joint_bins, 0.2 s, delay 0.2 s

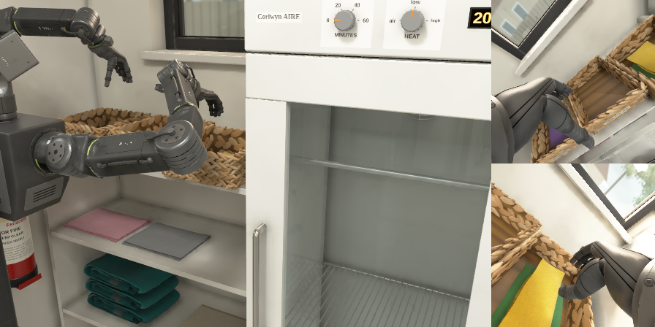R joints -28 98 61 124 75 -76 48, 467 -349 1377, 28 -3 -96, 95 -10 28, 47, tips 12 10 104, 17 69 105, 3 69 105, -10 70 102, -23 72 92. L joints 161 5 -113 89 -54 75 -108, 406 -66 1473, 0 0 -100, -100 0 0, 81, tips 13 10 103, 18 -89 104, 3 -90 105, -11 -90 102, -24 -88 86. Torso joints 885. Camera -674 -1108 1685, 83 46 -32, 48 -88 -1

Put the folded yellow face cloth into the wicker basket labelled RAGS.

138 132 118 129 127 129 133 167 128 128 128 128 128 128 128 128 128 128 128 128 128 128 128 128 128 128 129 128 127 129 255 128 128 128 128 128 128 128 128 128 128 128 128 128 128 128 129
